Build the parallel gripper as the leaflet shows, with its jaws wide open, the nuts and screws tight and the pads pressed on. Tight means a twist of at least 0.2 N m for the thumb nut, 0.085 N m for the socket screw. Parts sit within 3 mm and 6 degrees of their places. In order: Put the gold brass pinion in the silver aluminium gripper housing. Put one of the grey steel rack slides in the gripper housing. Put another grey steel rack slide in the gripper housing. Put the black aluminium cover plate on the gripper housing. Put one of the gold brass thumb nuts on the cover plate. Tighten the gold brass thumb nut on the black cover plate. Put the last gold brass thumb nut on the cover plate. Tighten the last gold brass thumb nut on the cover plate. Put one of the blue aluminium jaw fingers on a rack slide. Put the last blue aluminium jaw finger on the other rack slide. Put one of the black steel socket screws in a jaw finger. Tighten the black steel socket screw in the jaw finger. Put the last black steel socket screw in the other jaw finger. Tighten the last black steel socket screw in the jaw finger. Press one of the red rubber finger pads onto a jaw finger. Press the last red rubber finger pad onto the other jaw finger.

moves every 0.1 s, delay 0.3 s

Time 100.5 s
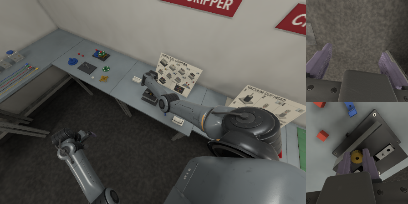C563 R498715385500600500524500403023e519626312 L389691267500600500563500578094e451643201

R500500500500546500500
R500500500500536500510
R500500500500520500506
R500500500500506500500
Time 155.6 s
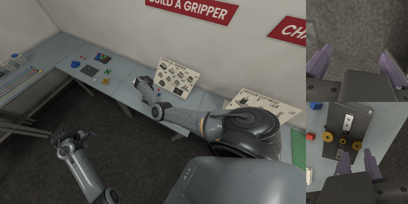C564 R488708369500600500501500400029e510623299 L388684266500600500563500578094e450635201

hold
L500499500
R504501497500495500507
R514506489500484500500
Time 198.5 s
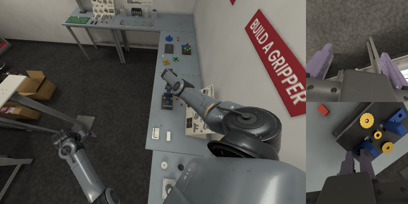C563 R535724391499599487458487410015e536622330 L386689272500600500563500578094e448641206

R500501499501445507500
R500501499501445507500e506519482
R500500500501445508500
R500500500501445508500
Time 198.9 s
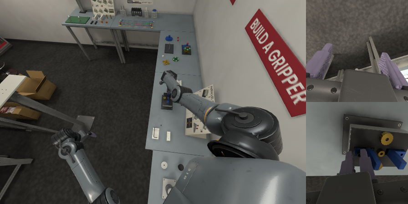C563 R535724391499599487551489414015e537628325 L386689272500600500563500578094e448641206

R500500500501444507500
R500501500501444507500
R500501500501445508500
R500500500501445508500
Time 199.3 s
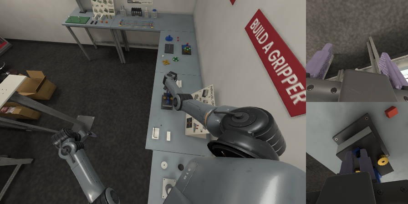C563 R535724391499599487596498472015e541636318 L386689272500600500563500578094e448641206

R500500500501445507500
R500500500501445507500
R501500501501445508500
R501500501501445508500
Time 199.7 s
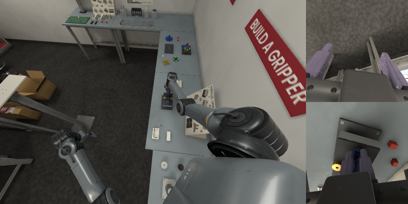C563 R535724391499599487584508554015e547640314 L386689272500600500563500578094e448641206

R500500500501445508500
R499500500500445507500
R500500499501446507500
R500499499501447508500e508497506
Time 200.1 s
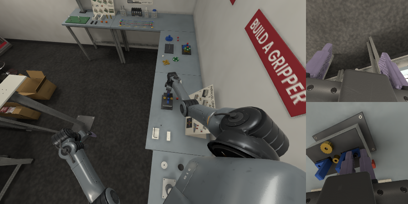C563 R535724391499599487502513599015e552640315 L386689272500600500563500578094e448641206

R500503497500454507500
R499504498500465505485
R500503499500481503500
R500501500500494501500
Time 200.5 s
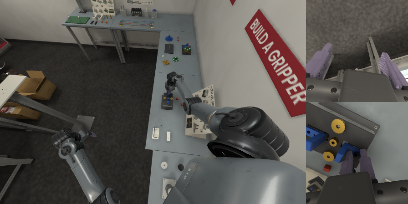C563 R535724391499599487436509576015e556638318 L386689272500600500563500578094e448641206

hold
hold
hold
hold
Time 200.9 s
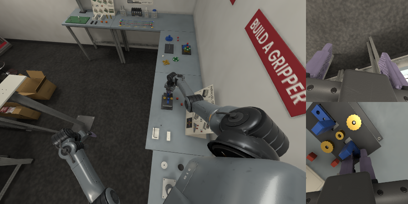C563 R535725390499599487419507558009e557636320 L386689272500600500563500578094e448641206

hold
R500500500500514498500
R500500500500530496500
R500501500499543494500
R500501500499551493500
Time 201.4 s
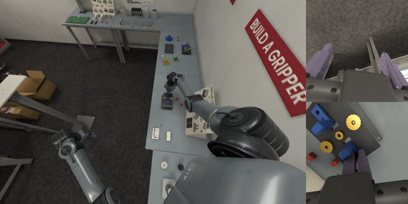C563 R535725391498599487421507561008e556637319 L386689272500600500563500578094e448641206

R499501500499555493500
R500501499499556493500
R500501499499556492500
R499501499499556492500
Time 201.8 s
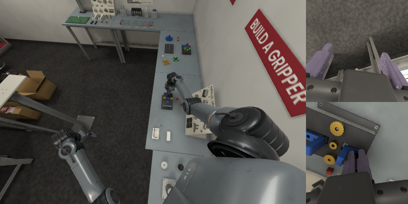C563 R535725391498599487478512597008e553640315 L386689272500600500563500578094e448641206

R499501500499556493500
R499501500498555493500
R499501500498555493500e485492508
R499501500499556492500
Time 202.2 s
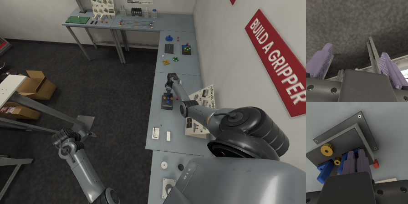C563 R535725390498599488560511579008e548641313 L386689272500600500563500578094e448641206

R499501500499556492500
R500501500499556493500
R500501500499556493500
R500500500499556492500
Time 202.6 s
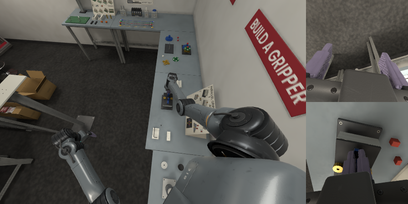C563 R535725390499599487600501496008e542637316 L386689272500600500563500578094e448641206

R500500500499555492500
R500501500499555492500
R500501500499555492500
R500500500499555493500
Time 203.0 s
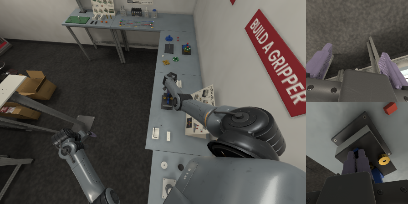C563 R535725390498599487570492429008e537631322 L386689272500600500563500578094e448641206

R500500500499555493500
R500501500499555493500
R500501500499556493500
R500500500499554493500
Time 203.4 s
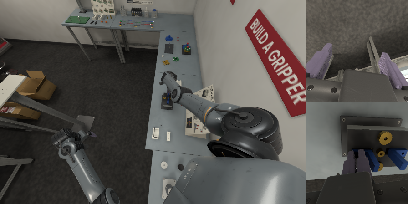C563 R535725390498599487482487402008e536624329 L386689272500600500563500578094e448641206

R500500500499546494500
R500500500499535495510
R500500500500520497507
hold
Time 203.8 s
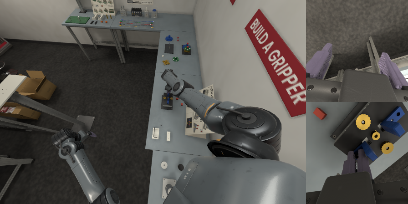C563 R535725390498599487422491439008e538619333 L386689272500600500563500578094e448641206

hold
hold
R500500500
R500500500500498500500
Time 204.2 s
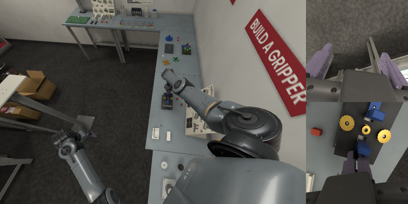C563 R535725390499599487408494460018e538619333 L386689272500600500563500578094e448641206

R500498501500487502500
R500496503500474504500
R500497503500461505500
R500499501501452506500
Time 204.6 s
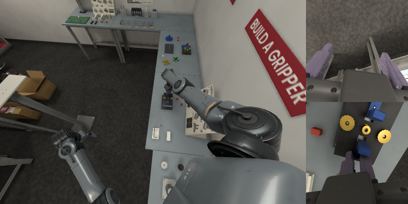C563 R535725390499599487410493457015e538619333 L386689272500600500563500578094e448641206

R500500499501449507500
R500500499501449507500
R500500501501449507500
R500500500501448506500
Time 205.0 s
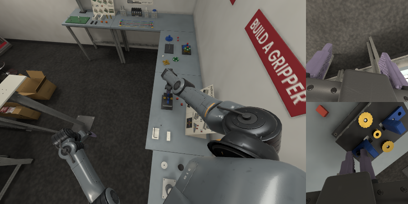C563 R535724391499599487453488412015e537621331 L386689272500600500563500578094e448641206

R500500499501448506500e501515487
R500501499500449507500
R500501500500449507500
R500500501501449507500
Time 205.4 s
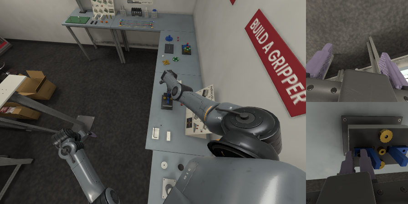C563 R535724391499599487530488405015e536626326 L386689272500600500563500578094e448640206

R500500500501448507500
R501500499501448507500
R500500500501449507500
R500501500501450507500
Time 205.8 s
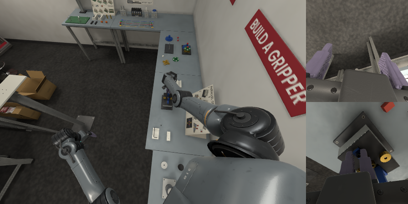C563 R535724391499599487593497465015e539633321 L386689272500600500563500578094e448641206

R500501500501449507500
R500500500501449507500
R500500499501449507500
R500500498501451507500
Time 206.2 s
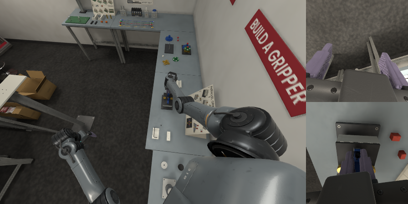C563 R535724391499599487595506532015e544638316 L386689272500600500563500578094e448641206

R500502498501458506500
R500504499501468504485
R500503500500482502500
R500501500
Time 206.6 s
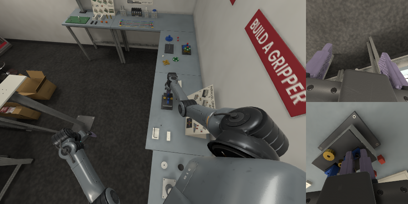C563 R535725390499599487539512591015e549641313 L386689272500600500563500578094e448641206

R500500500500500501500
hold
hold
hold
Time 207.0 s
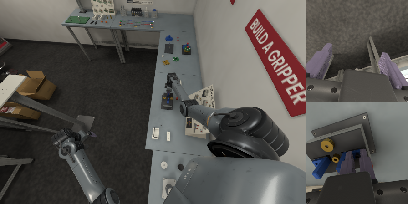C563 R535725391499599487523513596009e550640313 L386689272500600500563500578094e448641206

hold
R500501499500513498500
R501501499499527497500
R501501499499539495500
R501501500499548494500
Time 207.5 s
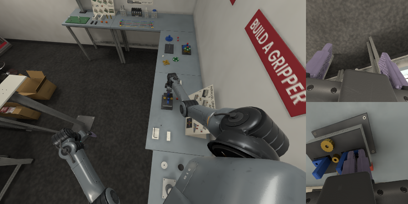C563 R535725390498599487531512594008e549641313 L386689272500600500563500578094e448641206

R500501499499552493500
R500501499498552493500
R500501499498551493500
R500501500499551493500
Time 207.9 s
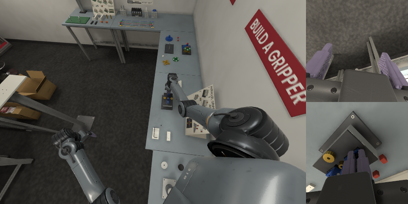C563 R535725391498599487578509561008e545640314 L386689272500600500563500578094e448641206

R500501500499552493500
R500500500499552493500
R500500500499551493500
R500500500499551493500
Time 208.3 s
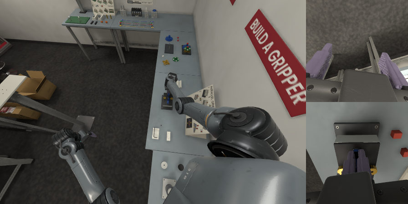C563 R535725390498599487597499477008e540635318 L386689272500600500563500578094e448641206

R500500500499551493500
R500500500499551493500
R500500500499551493500
R500501500499551493500
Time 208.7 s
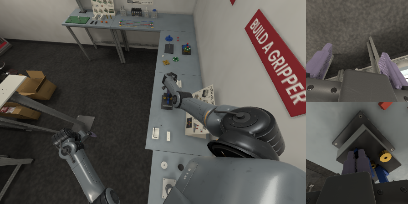C563 R535725390498599487560491420008e537629324 L386689272500600500563500578094e448641206

R500500500499551493500
R500500499499552493500
R500500500499552493500
R500500500499550494500
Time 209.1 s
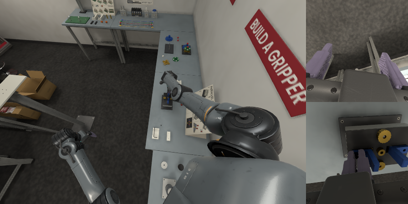C563 R535726390498599487485487402008e537623330 L386689272500600500563500578094e448641206

R500500500499542495500
R500500500499532496510e500500501
R500500500500518497507
R500500500500506499500
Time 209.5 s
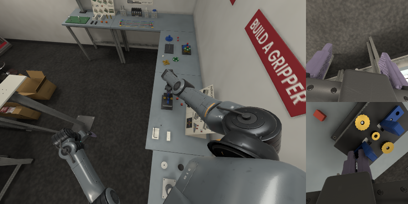C563 R535726390498599487420491440008e538619333 L386689272500600500563500578094e448641206

hold
hold
hold
R500500500500498500500
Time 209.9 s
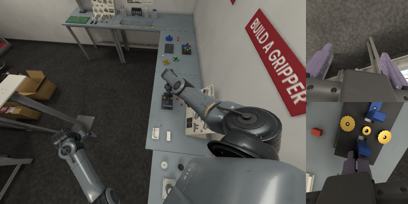C563 R535725390498599487408493460015e538619333 L386689272500600500563500578094e448641206

R500498502500486502500
R500496503501471504500
R501497502501458505500
R500500500501449506500
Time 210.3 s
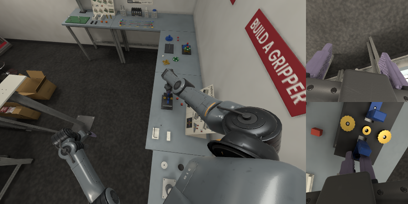C563 R535725390498599487410493456015e538619333 L386689272500600500563500578094e448641206

R500500500501445507500
R500500500501444508500e499514487
R500501500501444508500
R500501500501444507500
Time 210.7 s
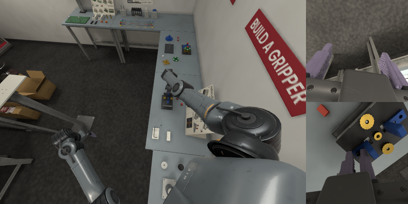C563 R536724391499599487468488406015e536623330 L386689272500600500563500578094e448641206

R500500500501444507500
R500500500501444507500
R501501500501445507500
R500500500501445508500
